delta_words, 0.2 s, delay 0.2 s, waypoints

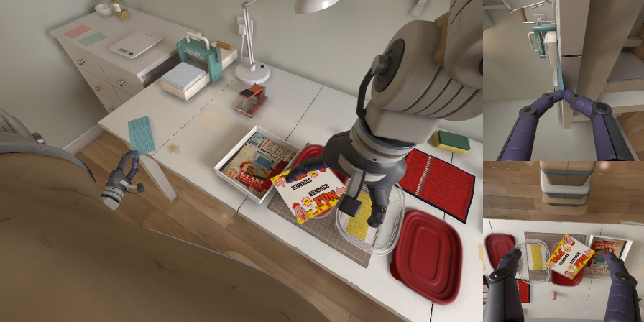R 151 337 150, 0 100 0, -84 0 55, 126, tips 0 -74 146, 0 74 147. L -380 629 442, 15 6 99, -1 100 -6, 0, tips 0 6 145, 0 -5 146. Camera 1388, 0 83 55, 100 0 0

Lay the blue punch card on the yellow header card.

R right 0 tipaway 0 L up 2 tipaway 0 open 1t500481488i500532478
